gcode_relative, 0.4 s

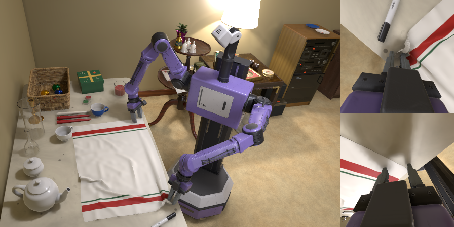R 262 -427 18, 0 23 -97, -100 0 0, 54. L 696 45 28, 38 -11 -92, -20 -98 4, 20. Camera 1461 304 1119, -74 -31 -60, -46 88 10

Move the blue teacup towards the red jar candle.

T1 G91 G1 X8.1 Y-29.0 Z59.9 A-2.9 B-0.5 C4.1 S94.0
T2 G91 G1 X-4.1 Y1.7 Z10.2 A0.0 B0.0 C0.0 S38.1
